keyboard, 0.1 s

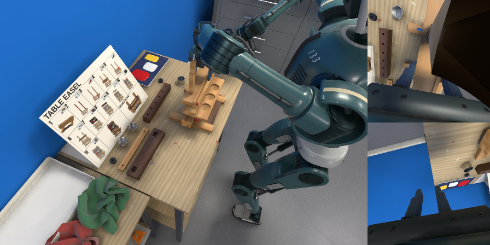R 199 774 998, -63 74 26, -38 0 -92, 28. L 87 715 741, 0 100 0, 92 0 -38, 54. Base. Camera 921, 1 82 57, 100 -1 0

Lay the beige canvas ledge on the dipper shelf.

L> f3 x10
